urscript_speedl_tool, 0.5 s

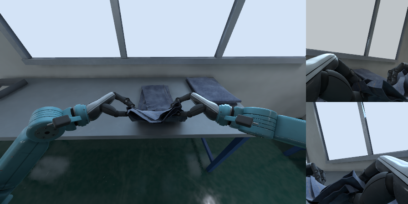R 73 258 257, -89 46 -3, -19 -32 93, 3, tips 12 39 123, 19 55 125, 4 58 125. L -73 256 258, 89 46 0, -17 32 -93, 1, tips 15 -35 125, 21 -50 125, 9 -52 127. Base. Head 0 40. Camera 490, 0 64 77, 100 0 0

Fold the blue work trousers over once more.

speedl(in_tool([-0.002, 0.001, -0.007, 0.02, 0.01, 0.04]), a=5) # right
rq_move(255) # right
set_thumb([-0.002, 0.001, 0.000]) # right
set_index([0.000, 0.000, 0.000]) # right
set_middle([0.000, 0.000, 0.000]) # right
speedl(in_tool([-0.003, 0.001, -0.007, -0.02, 0.01, -0.04]), a=5) # left
rq_move(255) # left
set_thumb([0.000, 0.000, 0.000]) # left
set_index([0.000, 0.000, 0.000]) # left
set_middle([0.000, 0.000, 0.000]) # left
set_base([0.000, 0.000, 0.000])
set_head([0.00, 0.00])
